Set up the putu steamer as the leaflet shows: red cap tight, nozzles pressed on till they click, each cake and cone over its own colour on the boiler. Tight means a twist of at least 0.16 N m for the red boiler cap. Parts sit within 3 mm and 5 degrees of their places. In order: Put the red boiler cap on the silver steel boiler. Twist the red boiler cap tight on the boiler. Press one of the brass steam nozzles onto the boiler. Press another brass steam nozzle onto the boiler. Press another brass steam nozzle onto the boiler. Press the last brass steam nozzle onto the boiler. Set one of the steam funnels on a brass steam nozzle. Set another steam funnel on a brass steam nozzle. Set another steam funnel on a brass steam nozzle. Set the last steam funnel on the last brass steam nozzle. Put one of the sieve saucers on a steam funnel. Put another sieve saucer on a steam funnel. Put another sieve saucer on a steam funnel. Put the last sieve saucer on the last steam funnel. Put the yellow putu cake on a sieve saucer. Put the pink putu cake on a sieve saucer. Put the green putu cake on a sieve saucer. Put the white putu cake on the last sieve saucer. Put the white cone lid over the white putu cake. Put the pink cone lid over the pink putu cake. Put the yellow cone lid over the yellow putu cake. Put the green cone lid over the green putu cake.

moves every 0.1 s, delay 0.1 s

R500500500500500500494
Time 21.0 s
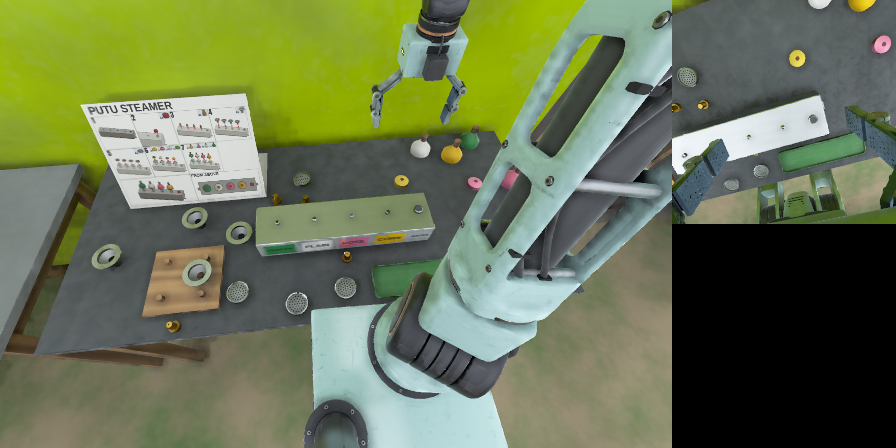C559 R540603377499600500600501509138e543500296 E496560

R505500502
R514501505500499500472
R528501508500498500500
R542501510500497500460
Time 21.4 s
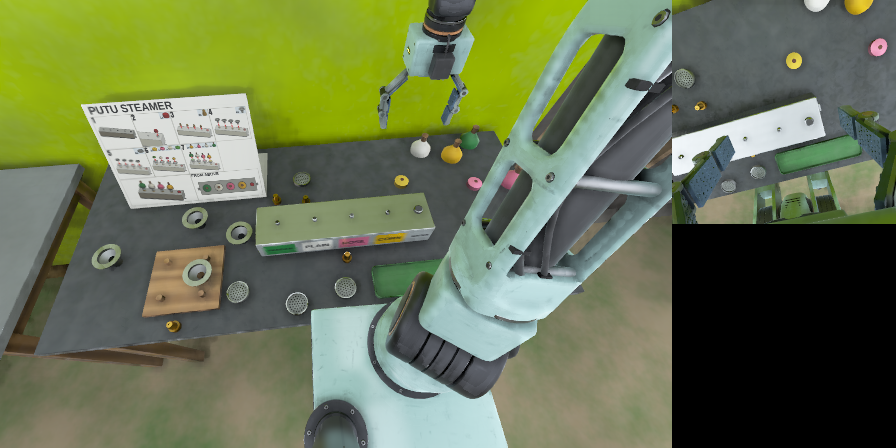C559 R546603379499600500599501510115e545501298 E496560

R552501505500497500469
R557500496500497500461
R556499483500496500500
R551499472500496500487
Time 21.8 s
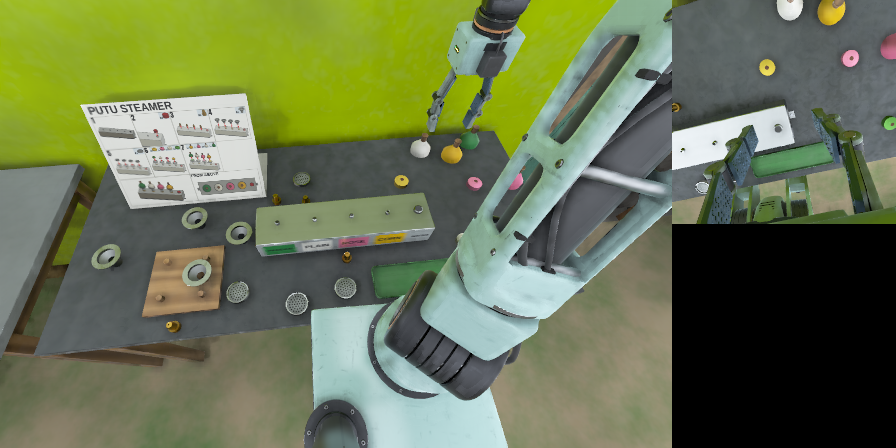C559 R566603379499600499599501515065e550503299 E496560

R544501462500496499500
R537504454500497499500
R529508448500497499500
R523511446500497500500
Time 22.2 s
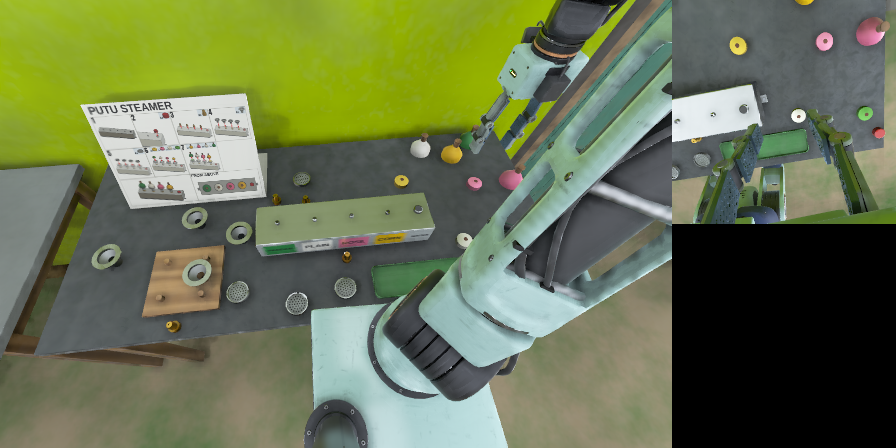C559 R586605359499600500598501521060e550499288 E496560

R516517445500497500500
R511523446499497500500
R507532453499497499500
R503540466499497499500
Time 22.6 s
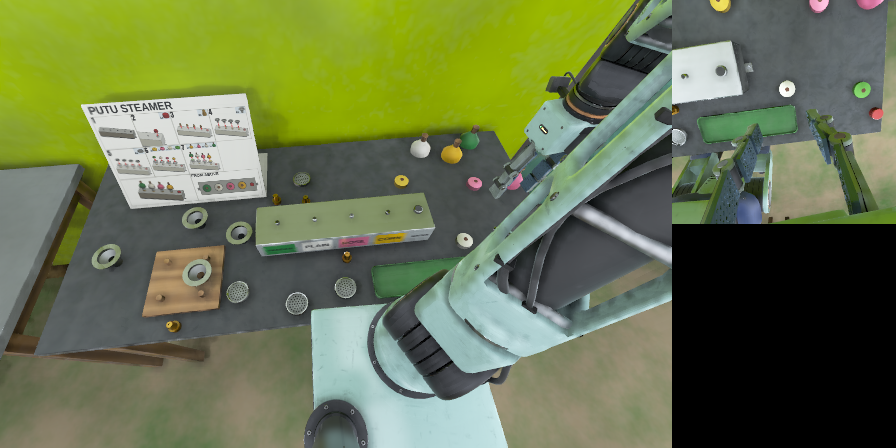C559 R591615337499600500597501525060e546497280 E496560

R501538480499497500500
R501531490
R501518497
R499507499
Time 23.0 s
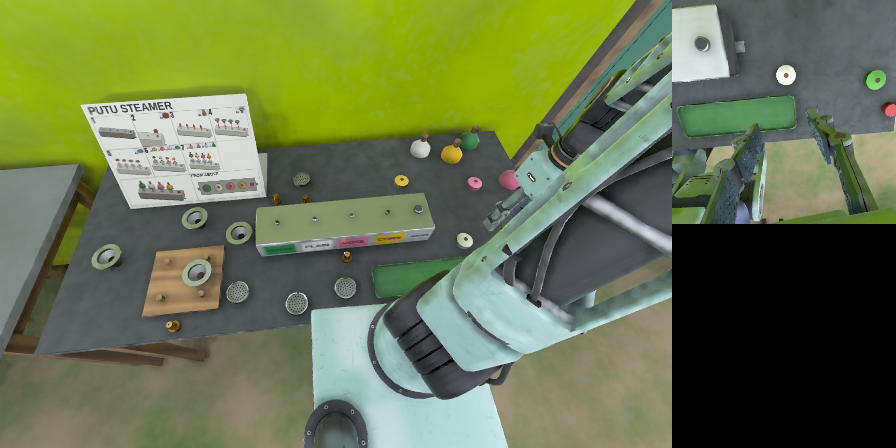C559 R592629331499600500596501528060e551498282 E496560

R499501500
hold
hold
R507500500
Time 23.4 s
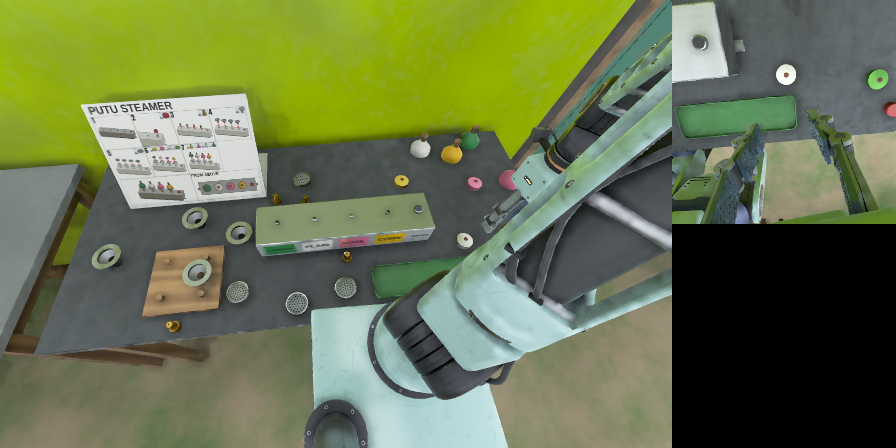C559 R592629331499600499596501528060e551498283 E496560

R517499498500499500496
R532500496e518505500
R547500494500499500493e527508502
R558500493500498500500e533511504
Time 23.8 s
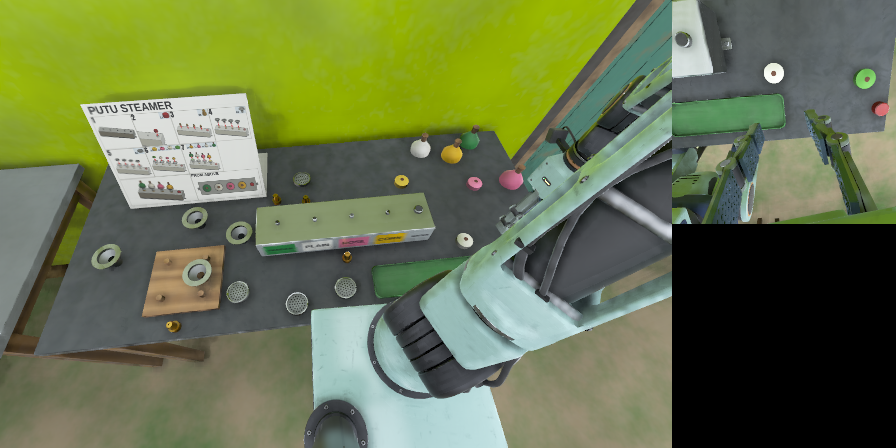C559 R605629330499600499596501529052e559501283 E496560

R563500493
R564502492500498499500
R563504492500497499500
R560512492
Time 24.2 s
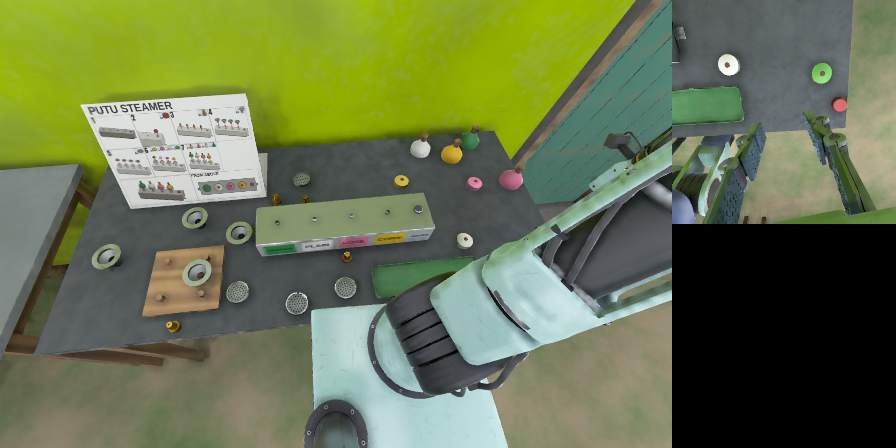C559 R632629327498600499594502533052e575508286 E496560

R557521493500498499503
R549533495501498499500
R540545497501498498500
R529553497500498498495
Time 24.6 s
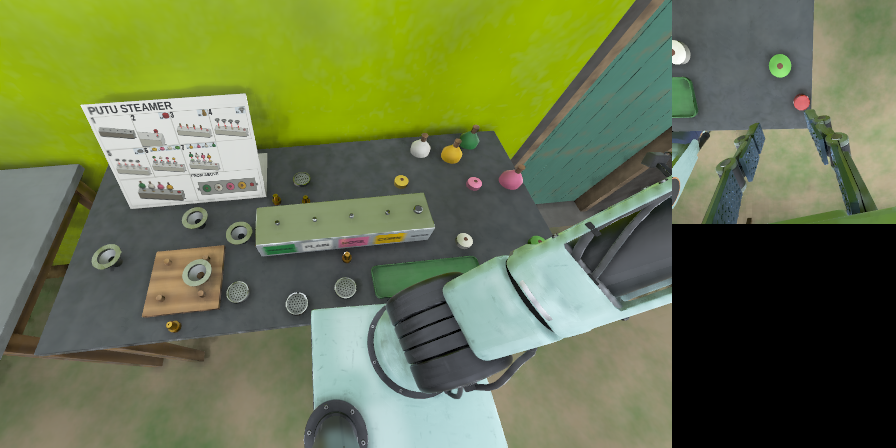C559 R651640324498600500594502535055e588518288 E496560

R518555498500498499500
R508546500
R502535500
R499521501
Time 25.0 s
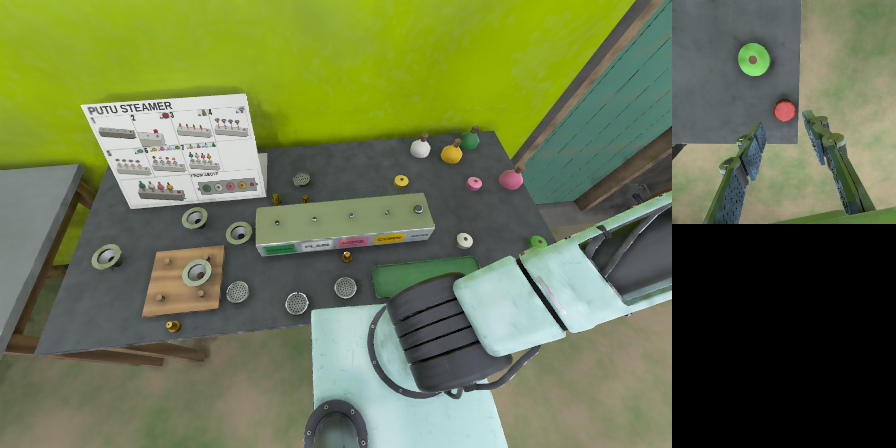C559 R658663324498600499593502537050e603535292 E496560

hold
hold
hold
R500501500
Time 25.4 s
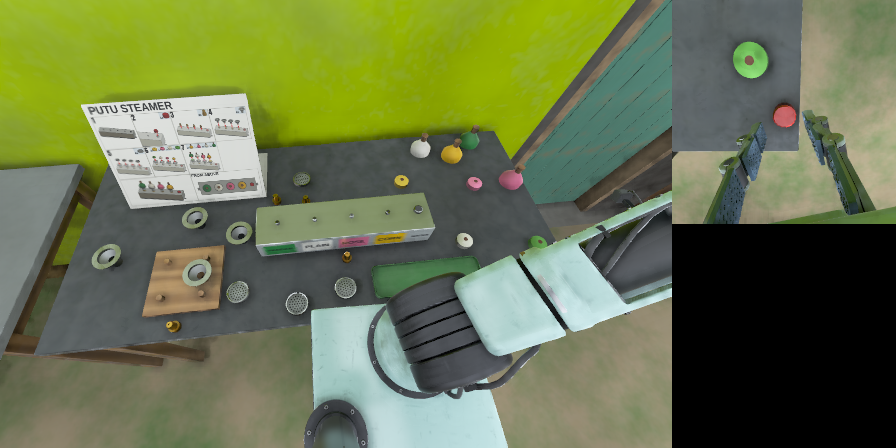C559 R658665324499600500593501537050e603535292 E496560

R501507500
R501514500
R501518500
R500517500
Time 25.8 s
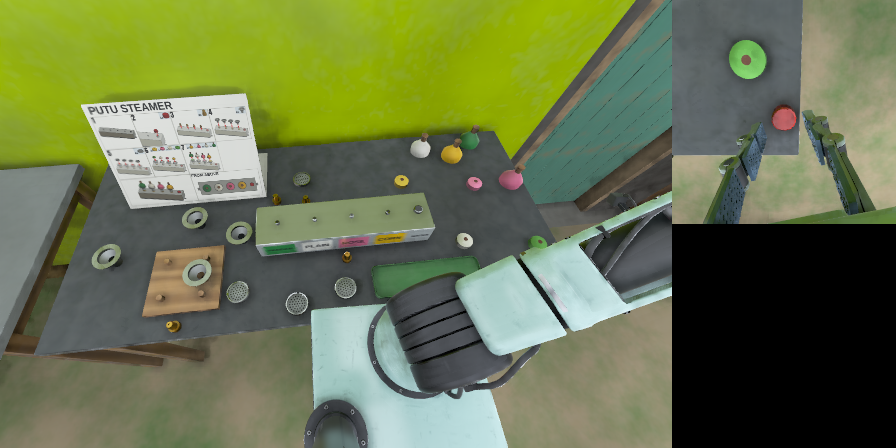C559 R659670324499600499593501537050e605538293 E496560

R500513500
R500509500500499499472
hold
R499501500500500500500
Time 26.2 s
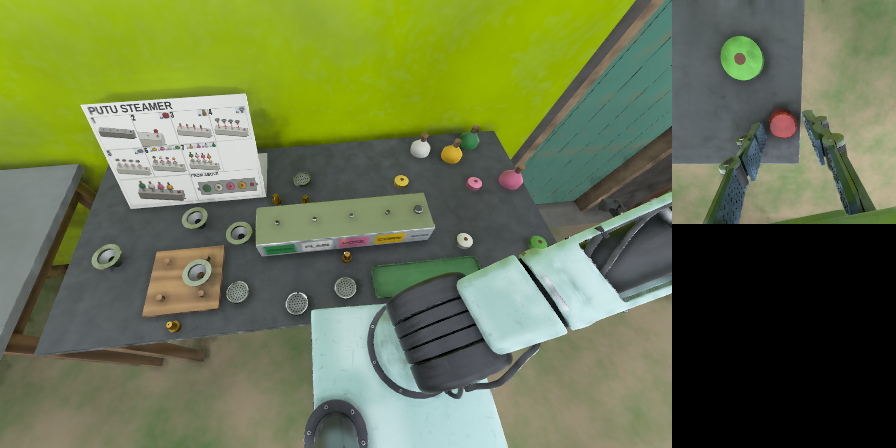C559 R659674324499600499593501538050e606541293 E496560

R500500500
hold
hold
hold
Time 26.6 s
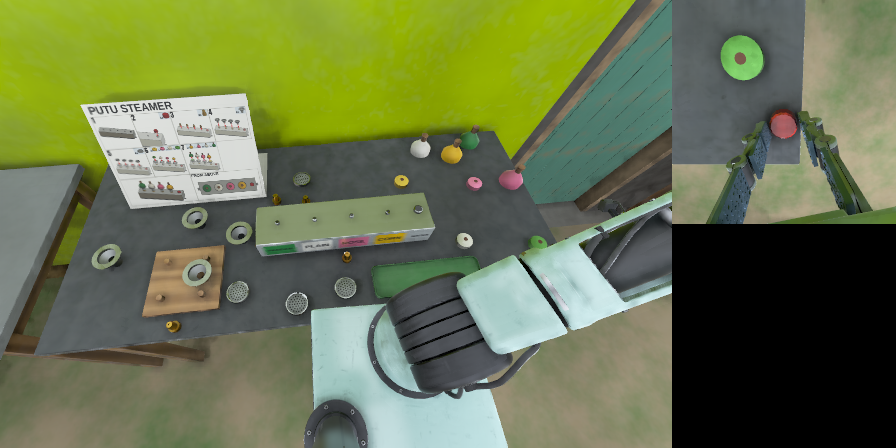C559 R659674324499600499593501538033e606541293 E496560

hold
hold
hold
R500498500
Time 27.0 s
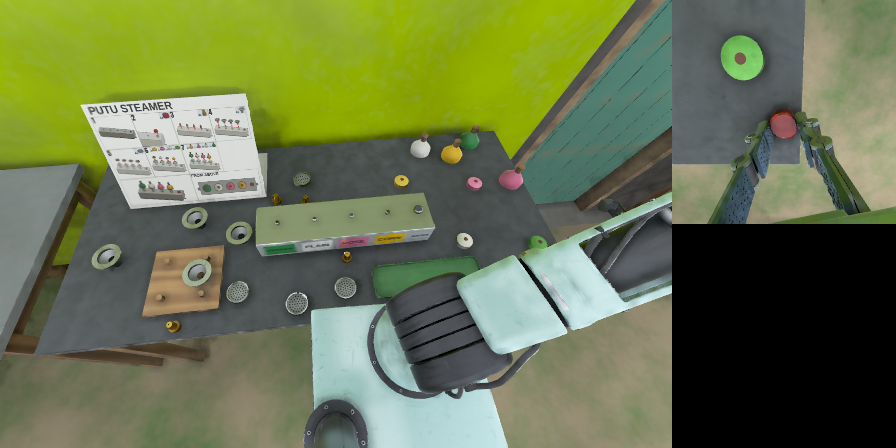C559 R659674324499600499593501538032e606541293 E496560

R499489501500498500500
R497478502500494500500
R490463504500484500500
R481454506500474500500
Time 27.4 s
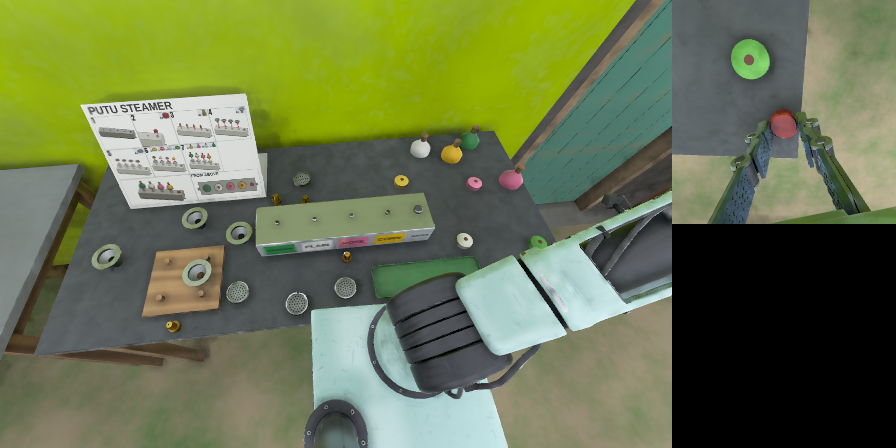C559 R657665324500600500588501548032e602534291 E496560

R469455510500468500500
R458464514500465501500
R453478515499465501500
R450487515499464501500
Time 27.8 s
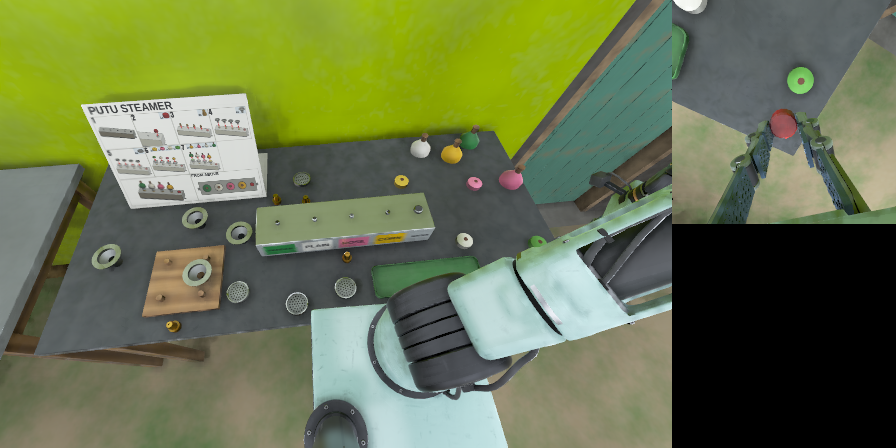C559 R640649330501600500553500585032e591520287 E496560

R452493516500465501500
R454496517500465501500
R454498518500465501500
R453499518500465501500
